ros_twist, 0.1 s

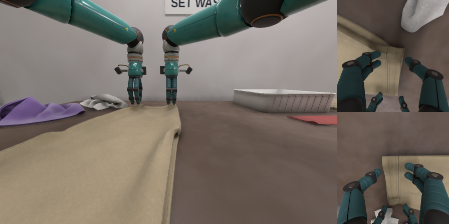R 671 -11 52, 3 1 -100, -100 0 -3, 52, tips 0 -35 146, 12 34 147, -12 34 147. L 671 135 51, -2 1 -100, 100 0 -2, 53, tips 0 35 145, 12 -34 147, -12 -35 147. Base. Head 0 15. Camera 185 0 123, 97 0 -26, 0 -100 0

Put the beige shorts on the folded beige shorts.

right_twist: {linear: {x: 0.000, y: 0.000, z: 0.000}, angular: {x: 0.00, y: 0.00, z: 0.00}}
right_gripper: {position: 0.052}
right_thumb: {thumb_x: 0.000, thumb_y: 0.000, thumb_z: 0.000}
right_index: {index_x: 0.000, index_y: 0.000, index_z: 0.000}
right_middle: {middle_x: 0.000, middle_y: 0.000, middle_z: 0.000}
left_twist: {linear: {x: 0.000, y: 0.000, z: 0.000}, angular: {x: 0.00, y: 0.00, z: 0.00}}
left_gripper: {position: 0.052}
left_thumb: {thumb_x: 0.000, thumb_y: 0.000, thumb_z: 0.000}
left_index: {index_x: 0.000, index_y: 0.000, index_z: 0.000}
left_middle: {middle_x: 0.000, middle_y: 0.000, middle_z: 0.000}
cmd_vel: {linear: {x: 0.000, y: 0.000}, angular: {z: 0.00}}
head: {pan: 0.00, tilt: 0.00}
